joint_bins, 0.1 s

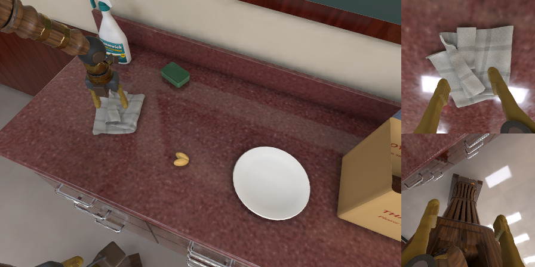R joints 154 2 58 113 -29 -57 71, 299 19 1143, 0 -1 -100, 0 -100 1, 100. L joints 136 43 -15 86 -27 -39 -133, 412 554 927, 0 0 -100, 93 -36 0, 71. Torso joints 443. Camera 443 -20 1574, 25 47 -85, 92 -39 6

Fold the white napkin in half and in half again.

128 128 128 128 128 128 128 255 124 128 129 127 128 129 130 144 128
